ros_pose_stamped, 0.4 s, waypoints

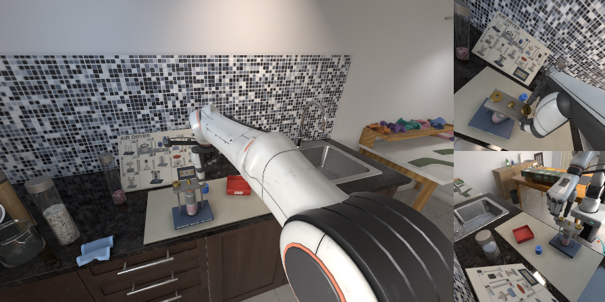R 638 97 196, -1 1 -100, 100 -2 -1, 22, tips 21 36 177, 21 97 178, 9 62 106, -14 57 93, -30 56 85. Camera 30 136 618, 86 -20 -46, -23 -97 0
pose: {position: {x: 0.6383, y: 0.0969, z: 0.1960}, orientation: {x: -0.715, y: -0.699, z: 0.000, w: 0.006}}
gripper: {position: 0.0224}
thumb: {thumb_x: 0.0214, thumb_y: 0.0357, thumb_z: 0.1768}
index: {index_x: 0.0213, index_y: 0.0972, index_z: 0.1782}
middle: {middle_x: 0.0092, middle_y: 0.0616, middle_z: 0.1055}
ring: {ring_x: -0.0138, ring_y: 0.0574, ring_z: 0.0935}
little: {little_x: -0.0302, little_y: 0.0556, little_z: 0.0848}

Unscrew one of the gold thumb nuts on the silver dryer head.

pose: {position: {x: 0.6372, y: 0.0982, z: 0.1957}, orientation: {x: -0.875, y: -0.484, z: 0.004, w: 0.001}}
gripper: {position: 0.0222}
thumb: {thumb_x: 0.0220, thumb_y: 0.0355, thumb_z: 0.1769}
index: {index_x: 0.0219, index_y: 0.0966, index_z: 0.1780}
middle: {middle_x: 0.0091, middle_y: 0.0618, middle_z: 0.1059}
ring: {ring_x: -0.0139, ring_y: 0.0568, ring_z: 0.0935}
little: {little_x: -0.0299, little_y: 0.0555, little_z: 0.0849}
